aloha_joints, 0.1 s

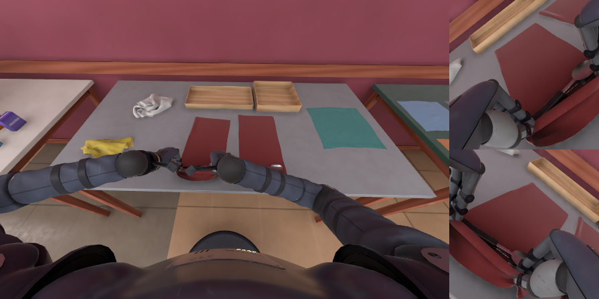R joints 35 17 -68 122 9 -95 69, 405 40 49, -2 14 -99, 99 15 0, 0, tips 15 40 125, 20 51 126, 3 48 126, -13 47 121, -28 48 109. L joints 53 67 -81 133 30 -57 71, 419 184 49, -2 -13 -99, -98 20 0, 0, tips 15 -41 124, 21 -49 125, 3 -49 126, -13 -47 122, -27 -49 109. Torso joints 684. Base. Head 0 54. Camera 123 0 585, 58 0 -81, 0 -100 0
[0.919, 1.162, -1.422, 2.320, 0.522, -0.999, 1.231, 0.00, 0.015, -0.041, 0.124, 0.021, -0.049, 0.125, 0.003, -0.049, 0.126, -0.013, -0.047, 0.122, -0.027, -0.049, 0.109, 0.616, 0.292, -1.185, 2.123, 0.166, -1.654, 1.200, 0.00, 0.015, 0.040, 0.125, 0.020, 0.051, 0.126, 0.003, 0.048, 0.126, -0.013, 0.047, 0.121, -0.028, 0.048, 0.109, 0.684, 0.000, 0.000, 0.000, -0.001, 0.950]

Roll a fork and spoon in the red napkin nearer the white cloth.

[0.948, 1.152, -1.418, 2.291, 0.599, -0.993, 1.181, 0.00, 0.017, -0.060, 0.117, 0.020, -0.039, 0.121, 0.004, -0.042, 0.122, -0.013, -0.047, 0.122, -0.028, -0.049, 0.109, 0.624, 0.287, -1.155, 2.104, 0.205, -1.660, 1.194, 0.00, 0.017, 0.060, 0.117, 0.019, 0.039, 0.121, 0.004, 0.041, 0.122, -0.013, 0.047, 0.121, -0.028, 0.049, 0.109, 0.684, 0.000, 0.000, 0.000, -0.001, 0.949]
